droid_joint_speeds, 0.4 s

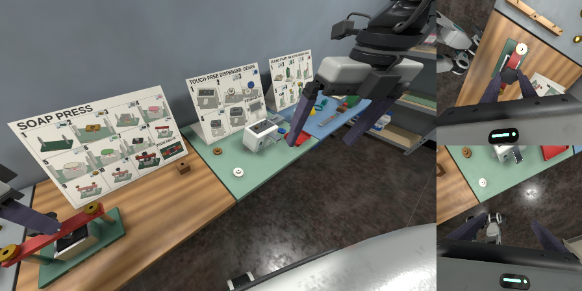R joints -6 118 29 121 -55 93 -123, 321 -330 1047, 0 0 -100, -28 -96 0, 128. L joints 88 69 -75 122 97 -102 -161, 367 302 938, 0 1 -100, 57 82 0, 44. Torso joints 305. Base. Camera 148 -24 1278, 68 -22 -70, -30 -95 0

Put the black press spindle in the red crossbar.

[0.00, 0.00, 0.00, 0.00, 0.00, 0.00, 0.00, 0.00, 0.00, 0.00, 0.00, 0.00, 0.00, 0.00, 0.00, 0.54, 0.000, 0.000, 0.000, 0.000]
